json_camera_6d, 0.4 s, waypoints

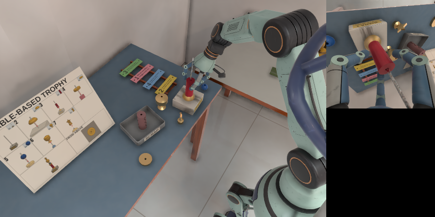R 128 -115 1139, -40 67 62, -84 -1 -54, 58, tips 0 -36 147, 32 19 147, -32 19 146. Base. Camera 976, 0 -61 -79
{"arm": {"position": [0.128, -0.115, 1.139], "rotation": [0.355, 0.744, -0.567, -0.843, -0.007, -0.538], "gripper": 0.058, "thumb": [0.000, -0.036, 0.147], "index": [0.032, 0.019, 0.147], "middle": [-0.032, 0.019, 0.146]}, "base": [0.000, 0.000, 0.000]}

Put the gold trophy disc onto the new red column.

{"arm": {"position": [0.147, -0.140, 1.114], "rotation": [0.355, 0.744, -0.566, -0.843, -0.007, -0.538], "gripper": 0.058, "thumb": [0.000, -0.036, 0.146], "index": [0.032, 0.018, 0.147], "middle": [-0.033, 0.019, 0.146]}, "base": [0.000, 0.000, 0.000]}
